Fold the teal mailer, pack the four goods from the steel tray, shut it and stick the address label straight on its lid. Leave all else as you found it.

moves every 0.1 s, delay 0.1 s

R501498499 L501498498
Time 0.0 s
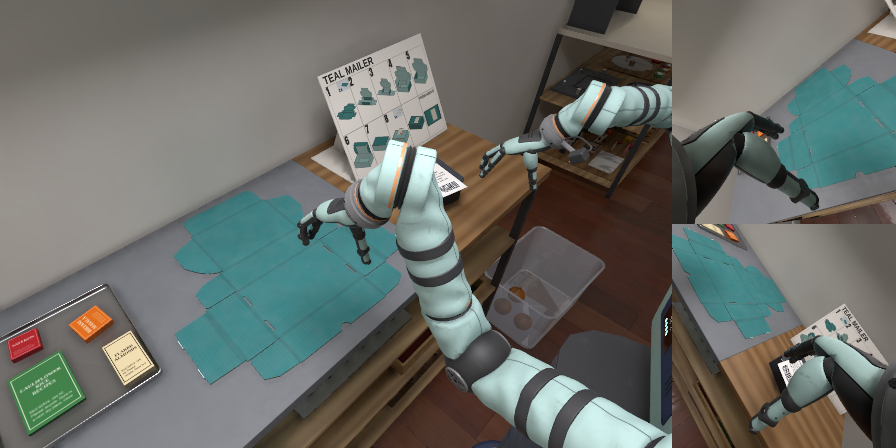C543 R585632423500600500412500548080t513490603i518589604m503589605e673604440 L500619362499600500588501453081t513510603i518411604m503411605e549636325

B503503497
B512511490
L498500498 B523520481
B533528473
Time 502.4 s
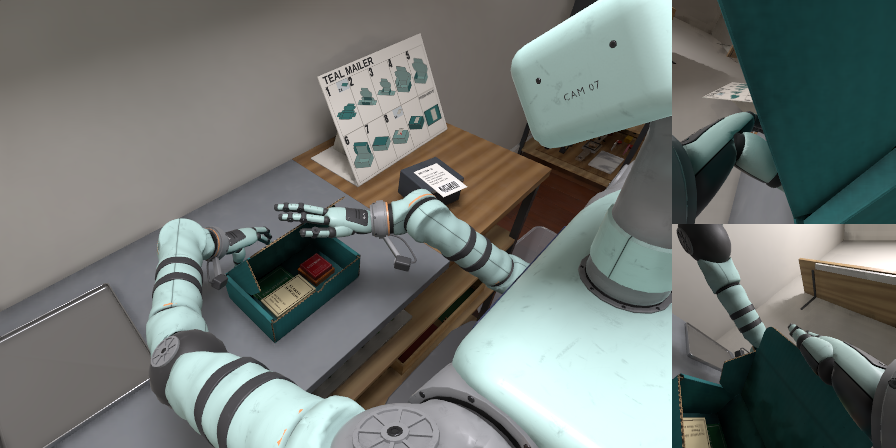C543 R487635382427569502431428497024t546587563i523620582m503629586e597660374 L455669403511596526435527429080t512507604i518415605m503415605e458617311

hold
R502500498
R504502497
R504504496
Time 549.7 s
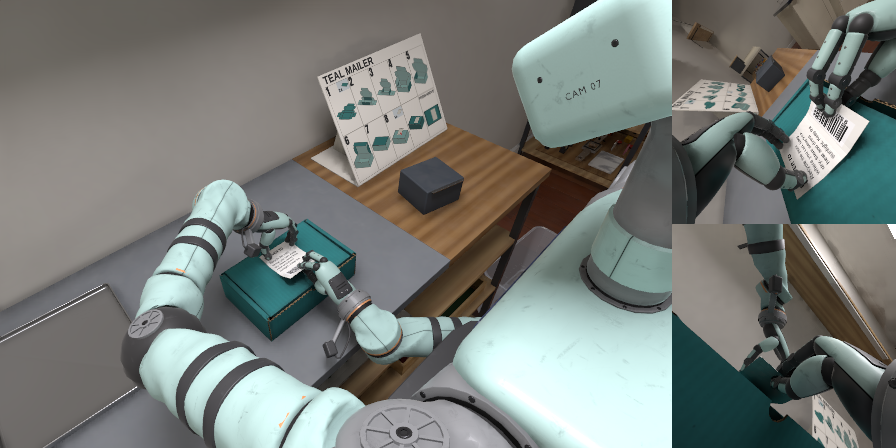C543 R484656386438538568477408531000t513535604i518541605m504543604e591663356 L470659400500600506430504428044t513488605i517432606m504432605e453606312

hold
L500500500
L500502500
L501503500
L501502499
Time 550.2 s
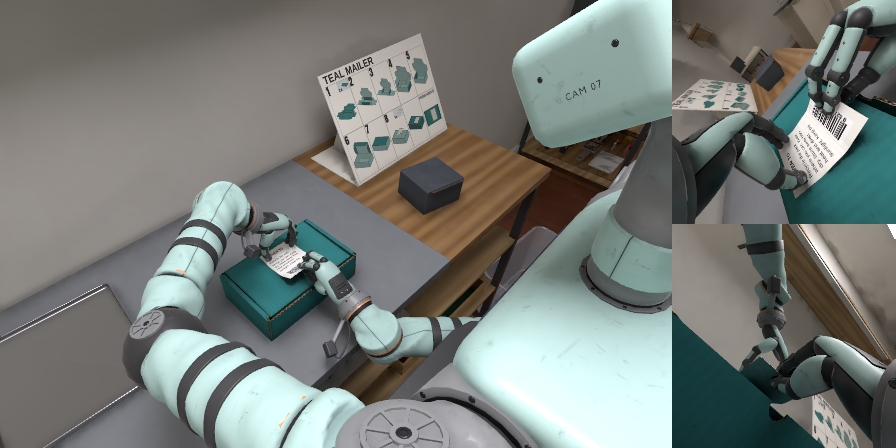C543 R484656386438538568477408531000t513535604i518541605m504543604e591663356 L470660400500600506431504428044t513489605i517432606m504432605e453607312

L501503499
L500504499
L500499499
hold
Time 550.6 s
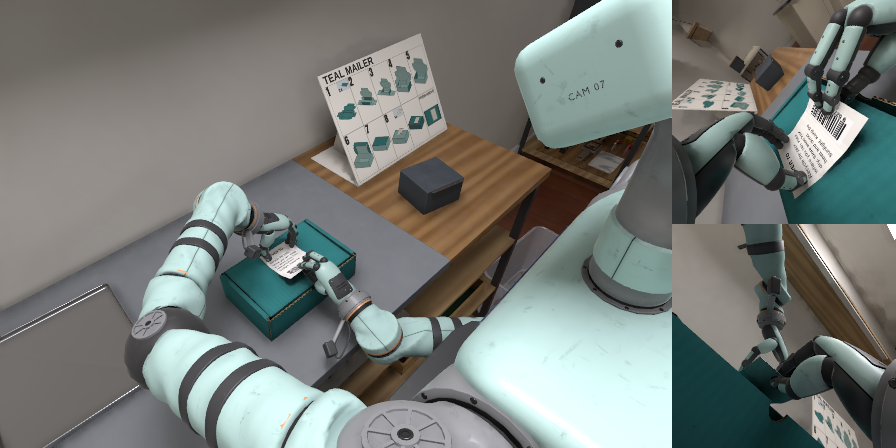C543 R484656387438538568477408531000t513535604i518541605m504543604e591663356 L470660400499600505430503428043t513488604i517432606m504432605e453607312

Lt500501500
hold
hold
hold
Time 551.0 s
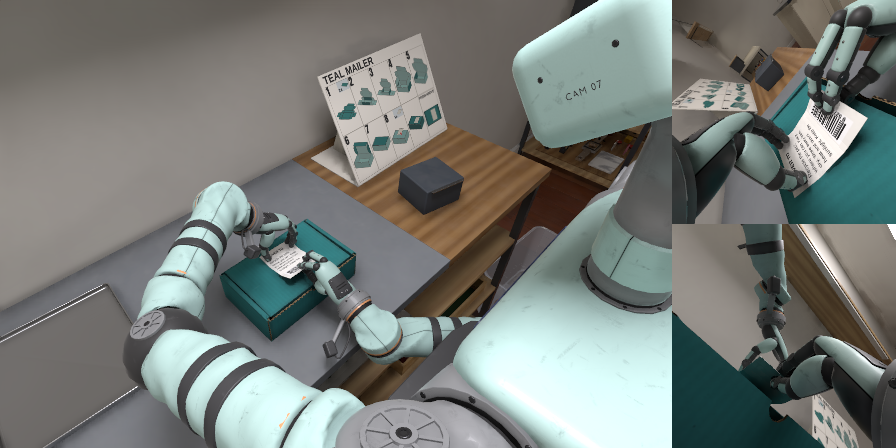C543 R484656386438538568477408531000t513535604i518541605m504543604e591663356 L470660400499600505430504428044t513489604i517432606m504432605e453607312

hold
R501499501500499500500
R501499501500498500500
R501499501500498500500
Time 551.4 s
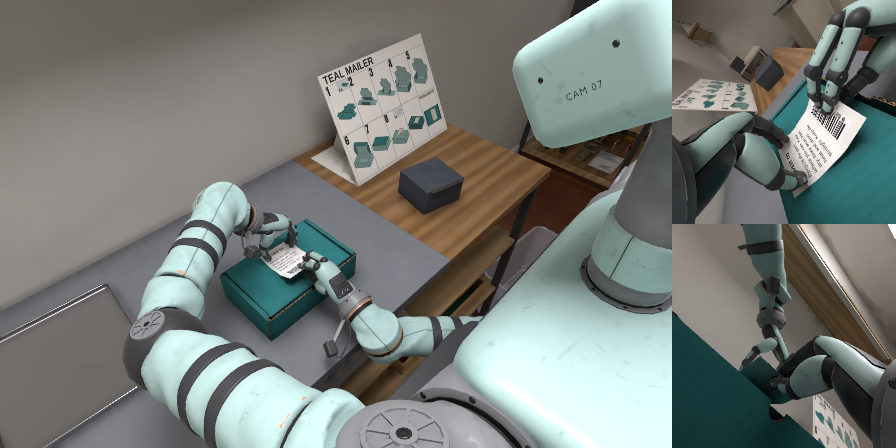C543 R484656387437538567476408530000t513535604i518541605m504543604e592663357 L469660400500600505430504428044t513489604i517432606m504432605e453607312

R502499502500498500500 Lt500501500
hold
R501499501500499500500
hold
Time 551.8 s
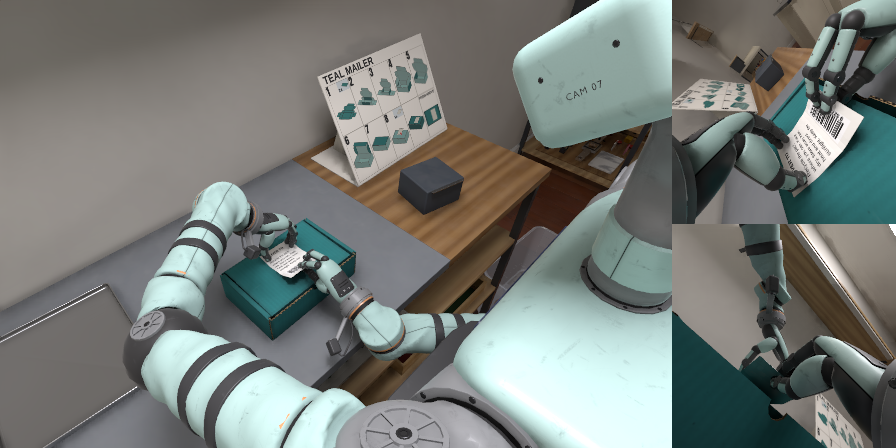C543 R484657387435539566475408530000t513535604i518541605m504542604e593663358 L469660400500600505430504428044t513489604i517432606m504432605e453607312

hold
hold
L501500500
L501501500
hold
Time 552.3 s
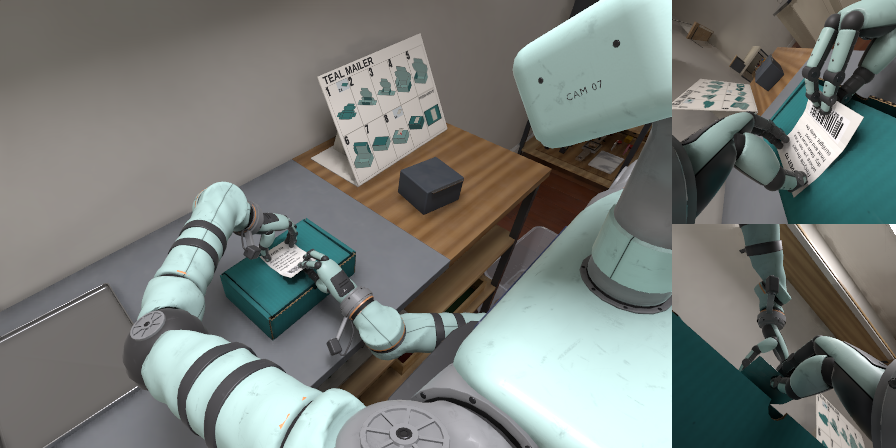C543 R484657387435539566475408530000t513535604i518541605m504542604e593663358 L470660400500600505430504428045t513489604i517432606m504432605e454607312

hold
L501502499
hold
hold
Lt501500501
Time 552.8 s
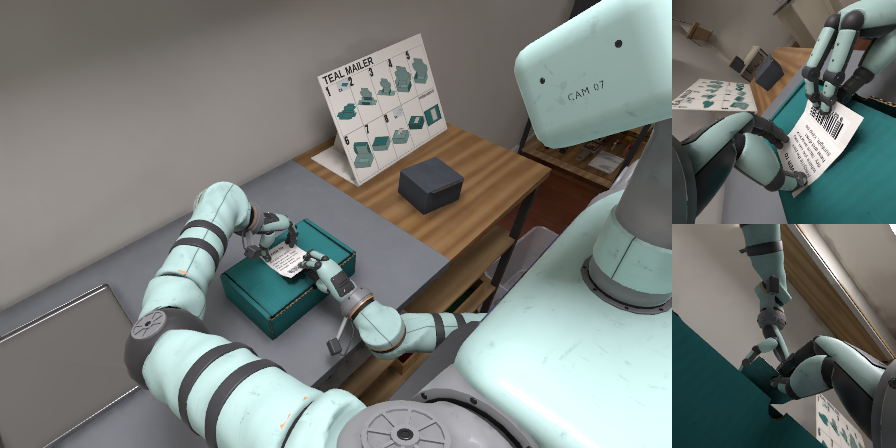C543 R484657387435539566475408530000t513535604i518541605m504542604e593663358 L470660400499600505430503428045t512489605i517432606m504432605e454607312

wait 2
Rt504521489i498484491m500493496
Rt502511496i499492497m500496498
Rt500499500i499500500m501500500
Ri500501500m500501500 Lt501500500
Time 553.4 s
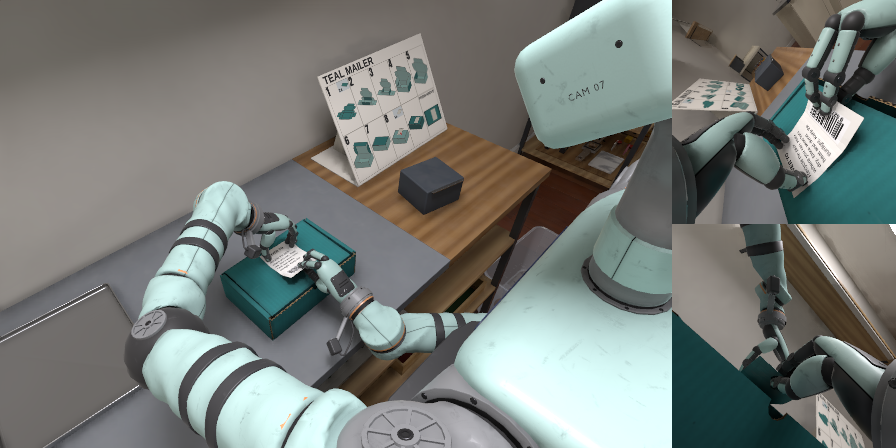C543 R484657387435539566475408530000t513534604i517542605m504543605e593663358 L470660400499600505430503428044t512489605i517432606m504432605e454607312

Rt500498500i500502500m500502500
Rt500498500i500503500m500502500 Lt502500500
Rt500497500i500503500m500503500
Rt500493500i500507500m500506500
